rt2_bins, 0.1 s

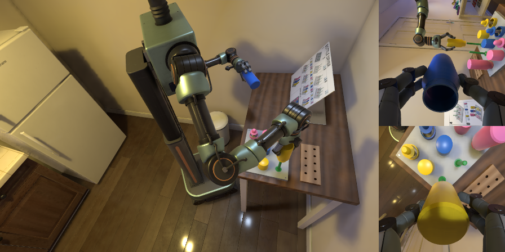R 369 -414 221, 0 0 -100, 98 21 0, 48, tips 0 -32 145, 12 33 147, -12 33 146. L 401 30 298, 1 -100 0, 0 0 -100, 48, tips 0 33 145, 12 -31 147, -12 -33 146. Base. Camera 34 -750 994, -3 64 -77, 94 -24 -23

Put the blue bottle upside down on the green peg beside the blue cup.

0 128 128 123 128 128 128 188 128 128 128 128 128 128 128 128 128 128 128 128 128 128 128 188 128 128 128 128 128 128 128 128 128 128 128 128
